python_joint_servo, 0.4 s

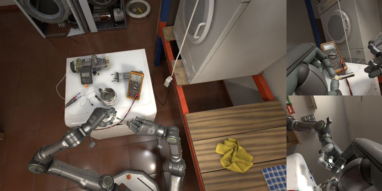R joints 100 -6 66 96 -65 -55, 490 321 70, 0 90 -43, -58 35 73, 8, tips 18 37 148, 18 74 149, 7 52 88, -12 48 79, -26 46 71. L joints 47 125 110 110 -51 53, 468 419 75, 58 -33 -74, -81 -20 -55, 1, tips 21 -41 127, 22 -66 130, 8 -54 74, -12 -51 66, -26 -50 60. Torso joints 81. Camera 372 153 965, 31 22 -93, 59 -81 1
right.servo_j([1.745, -0.113, 1.151, 1.672, -1.136, -0.954])
right.gripper.move(0.008)
right.move_thumb(0.018, 0.037, 0.148)
right.move_index(0.018, 0.074, 0.149)
right.move_middle(0.007, 0.052, 0.088)
right.move_ring(-0.012, 0.048, 0.079)
right.move_little(-0.026, 0.046, 0.071)
left.servo_j([0.817, 2.190, 1.915, 1.922, -0.887, 0.919])
left.gripper.move(0.001)
left.move_thumb(0.021, -0.041, 0.127)
left.move_index(0.022, -0.066, 0.130)
left.move_middle(0.008, -0.054, 0.074)
left.move_ring(-0.012, -0.051, 0.066)
left.move_little(-0.026, -0.050, 0.060)
torso.move(0.081)

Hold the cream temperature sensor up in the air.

right.servo_j([1.745, -0.113, 1.154, 1.672, -1.137, -0.953])
right.move_index(0.018, 0.075, 0.149)
right.move_middle(0.007, 0.052, 0.089)
right.move_little(-0.025, 0.047, 0.072)
left.servo_j([1.031, 1.889, 1.951, 1.728, -1.093, 0.993])
left.gripper.move(0.000)
left.move_thumb(0.022, -0.045, 0.126)
left.move_index(0.023, -0.060, 0.127)
left.move_ring(-0.012, -0.052, 0.066)
